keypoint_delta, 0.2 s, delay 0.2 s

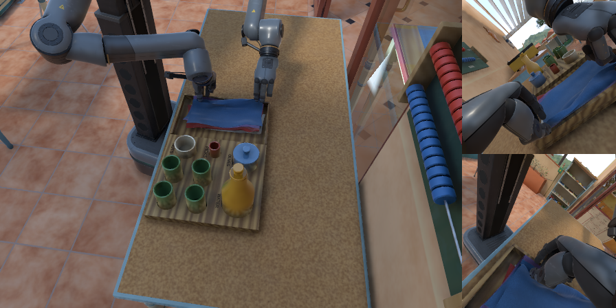R -92 781 800, -2 100 -9, 14 9 99, 13, tips 24 43 122, 26 73 125, 6 73 124, -13 40 67. L 98 777 792, -4 95 -30, 13 31 94, 8, tips 20 -24 124, 24 -48 121, 6 -49 120, -13 -40 67. Base. Camera 836, 0 81 59, 100 0 0

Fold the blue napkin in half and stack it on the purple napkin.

R500500500499500500501500509t500500499i500500500m500500500r500500500 L500500501t500500500i500500500m500500500r500500501 B500500500
